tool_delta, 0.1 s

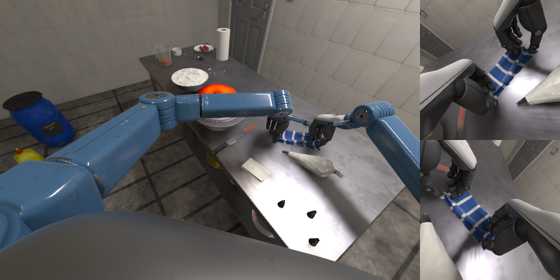R 526 626 549, -2 100 -9, -7 9 99, 28, tips 21 42 177, 30 91 178, 6 91 178, -17 92 172, -39 94 155. L 339 625 577, -1 100 -9, -55 -8 -83, 28, tips 22 -42 177, 30 -91 178, 6 -91 178, -18 -92 172, -39 -95 155. Camera 652, 0 75 67, 100 0 0

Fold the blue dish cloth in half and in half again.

R500497497500500500499t500500500i500500500m500500500r500499500l500500500 L500502497500500500501t500500500i500500500m500499500r500500500l500500500
